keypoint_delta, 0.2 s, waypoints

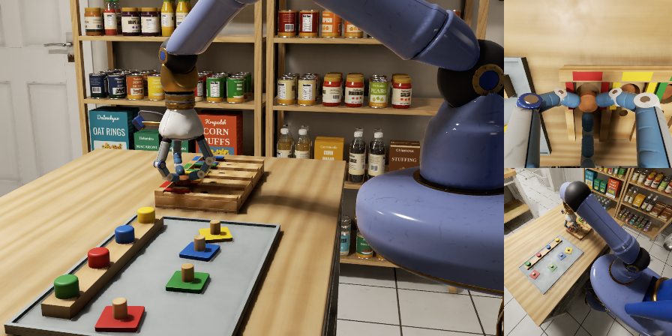R -141 332 1088, 0 100 0, 66 0 75, 25, tips 0 -21 132, 18 10 132, -17 10 132. Base. Camera 384, 0 27 96, 100 0 0

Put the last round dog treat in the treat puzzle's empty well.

R501506501508500509488500487t500504498i495496497m507497496 B500500500
